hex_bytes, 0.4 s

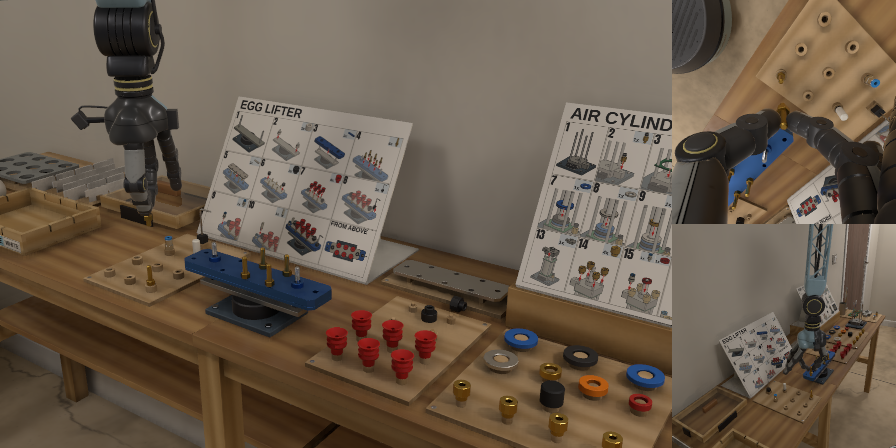R -320 425 1211, 0 100 1, 0 -1 100, 3, tips 0 -15 175, 30 107 171, 0 12 178, -30 95 176. Base. Camera 1381, 0 36 93, 100 1 0

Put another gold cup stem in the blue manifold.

6237208027D67D7B33FFF800800800800800800800800800800800800800800800
